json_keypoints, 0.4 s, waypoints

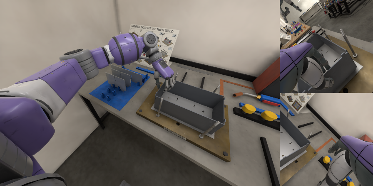R 490 -251 251, 0 0 -100, 96 30 0, 72, tips 15 -12 123, 16 105 124, 6 44 74, -10 40 66. L 540 133 102, -3 -11 -99, 26 96 -11, 21, tips 15 -29 124, 21 -65 126, 4 -65 125, -12 -65 121. Base. Camera 173 42 432, 60 36 -71, 52 -85 0
{"right": {"points": [489.5, -250.9, 371.0, 445.9, -264.5, 250.9, 533.3, -237.4, 251.0], "thumb": [15.3, -12.1, 123.1], "index": [15.5, 105.3, 123.9], "middle": [6.0, 43.6, 74.4], "ring": [-9.8, 40.4, 66.1]}, "left": {"points": [542.7, 145.6, 220.8, 545.0, 152.6, 99.3, 534.4, 113.0, 103.8], "thumb": [15.2, -28.6, 124.4], "index": [21.3, -64.7, 125.6], "middle": [4.2, -64.9, 125.2], "ring": [-12.3, -65.4, 121.2]}, "base": [0.0, 0.0, 0.000]}

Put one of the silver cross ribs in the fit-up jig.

{"right": {"points": [489.3, -251.2, 371.1, 446.0, -264.7, 251.0, 532.9, -237.7, 251.1], "thumb": [15.6, -11.3, 123.3], "middle": [6.0, 43.6, 74.3], "ring": [-9.8, 40.5, 66.1]}, "left": {"points": [540.3, 153.7, 297.9, 540.9, 161.0, 176.3, 539.5, 120.2, 180.8], "thumb": [15.5, -28.7, 124.5], "index": [21.3, -64.7, 125.7], "middle": [4.3, -64.2, 124.9], "ring": [-12.3, -65.5, 121.2]}}
